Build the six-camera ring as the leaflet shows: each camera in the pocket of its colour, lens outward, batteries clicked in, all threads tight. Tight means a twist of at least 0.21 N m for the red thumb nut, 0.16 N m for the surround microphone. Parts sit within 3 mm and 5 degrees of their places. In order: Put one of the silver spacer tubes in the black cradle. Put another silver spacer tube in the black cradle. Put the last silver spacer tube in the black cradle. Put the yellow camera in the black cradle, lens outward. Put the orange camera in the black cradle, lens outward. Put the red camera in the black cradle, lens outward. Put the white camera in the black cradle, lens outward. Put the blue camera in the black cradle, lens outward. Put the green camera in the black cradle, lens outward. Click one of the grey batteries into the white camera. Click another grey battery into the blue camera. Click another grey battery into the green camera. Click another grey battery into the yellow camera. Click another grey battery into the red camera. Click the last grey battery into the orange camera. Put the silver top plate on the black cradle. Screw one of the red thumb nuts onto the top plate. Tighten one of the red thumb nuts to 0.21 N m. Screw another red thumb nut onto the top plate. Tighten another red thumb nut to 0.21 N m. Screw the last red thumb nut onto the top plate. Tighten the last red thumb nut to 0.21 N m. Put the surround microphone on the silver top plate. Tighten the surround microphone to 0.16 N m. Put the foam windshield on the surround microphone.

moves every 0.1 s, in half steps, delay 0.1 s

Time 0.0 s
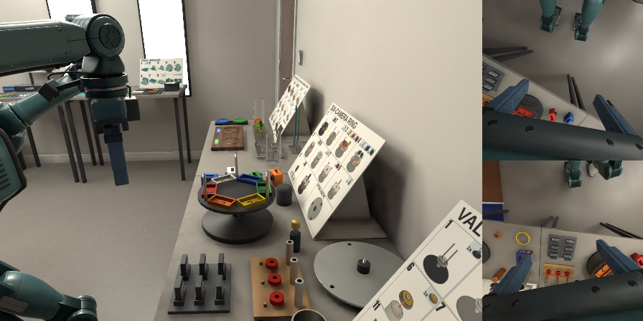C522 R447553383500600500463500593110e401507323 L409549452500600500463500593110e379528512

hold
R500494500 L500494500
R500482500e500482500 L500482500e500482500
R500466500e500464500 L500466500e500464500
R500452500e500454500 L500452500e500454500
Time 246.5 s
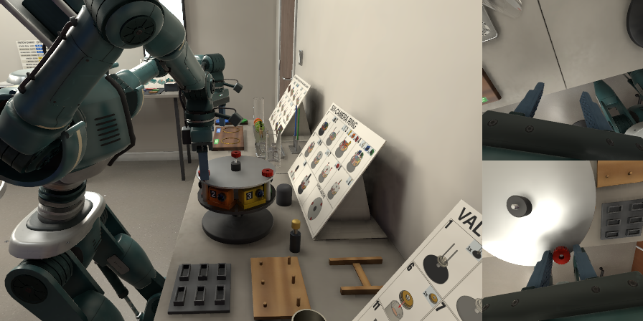C522 R476580435500600499524500403036e462489371 L477577527500600500451500413062e419526575

R498500500500384500500
R498500500500384500500
R500500500500384500500e516532484
R500500500500384500500
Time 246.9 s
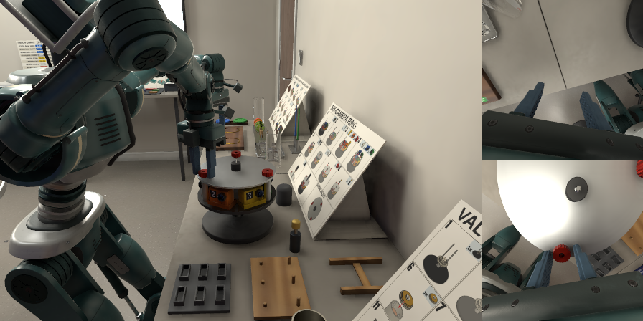C522 R476580435500600500588500452036e467497366 L477577527500600500451500413062e419526575

R500500502500382500500
R500500502500386500500e514528490
R500500500500386500500
R500500500500384500500
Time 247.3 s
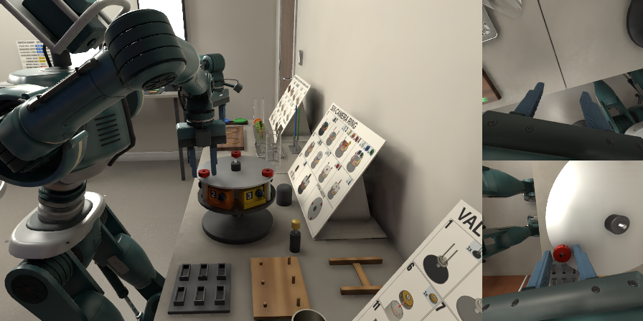C522 R476580435500600500594500533036e470503364 L477577527500600500451500413062e419526575

R500502500500382500500e512530492
R500502500500384500500
R500500500500384500500e508522494
R500500500500384500500
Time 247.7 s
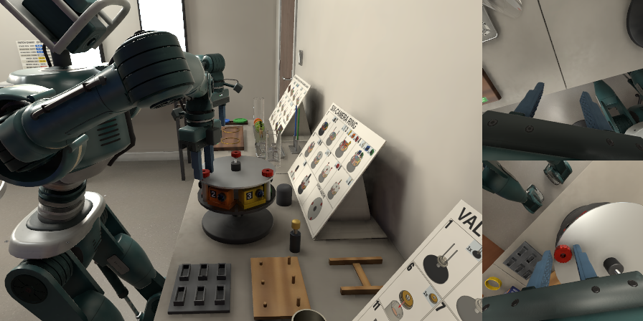C522 R476580435500600500538500593036e472509362 L477577527500600500451500413062e419526575

R500500500500384500500
R500502500500386500500e506520496
R502502500500384500500
R500500502500384500500
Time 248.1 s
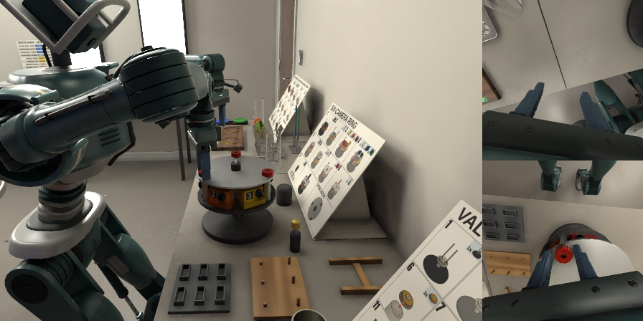C522 R476580435500600500458500591036e474514361 L477577527500600500451500413062e419526575

R500500500500382500500
R502500500500408500500e504512500
R500500500498454500500
hold
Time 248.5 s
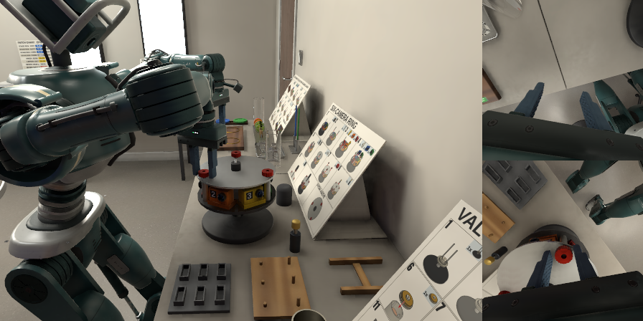C522 R476580435500600500408499540036e475518360 L477577527500600500451500413062e419526575

hold
R500500500500500500481
hold
hold
